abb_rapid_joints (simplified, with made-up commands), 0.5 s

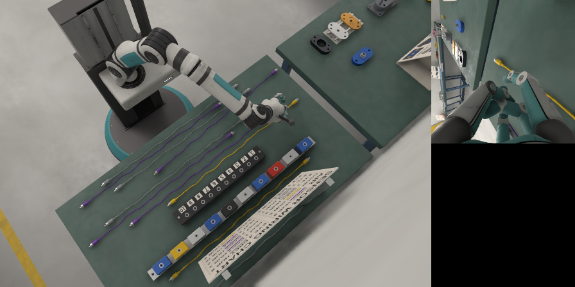R joints -21 36 82 56 58 116, 631 409 67, -2 74 -67, -57 -56 -60, 21, tips 0 20 114, 13 -5 147, -15 -15 89, -8 12 146, -23 -8 146. Torso joints 510. Base. Camera 944 -186 1311, -27 21 -94, 62 78 -1
MoveAbsJ [-21.1,36.0,81.6,55.8,57.9,116.1], v10, fine, tool0;
g_MoveTo 20.5;
Set_thumb [0.0,19.6,114.4];
Set_index [13.4,-4.6,146.9];
Set_middle [-14.7,-14.9,89.0];
Set_ring [-8.4,11.6,146.3];
Set_little [-23.1,-7.6,146.5];
Set_torso [510.3];
Set_base [0.0,0.0,0.0];

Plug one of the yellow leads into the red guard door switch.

MoveAbsJ [-22.7,37.8,79.9,56.1,56.7,116.9], v40, fine, tool0;
g_MoveTo 26.5;
Set_thumb [0.0,28.4,100.2];
Set_index [13.0,-4.4,146.9];
Set_middle [-12.6,-16.8,93.9];
Set_ring [-8.2,11.6,146.3];
Set_little [-22.8,-7.5,146.3];
Set_base [0.1,0.0,0.0];
